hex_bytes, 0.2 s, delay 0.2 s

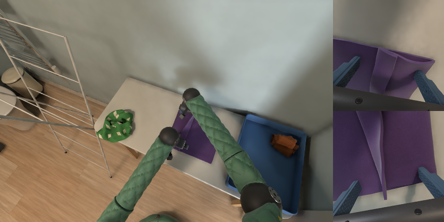R 71 928 473, 4 100 -1, -90 4 43, 110. L -16 930 311, 15 97 17, -89 6 44, 104. Base. Camera 953, -7 87 49, 100 8 0

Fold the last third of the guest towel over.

85E7908027EB80B7FF3388008008008008008000D9800800800
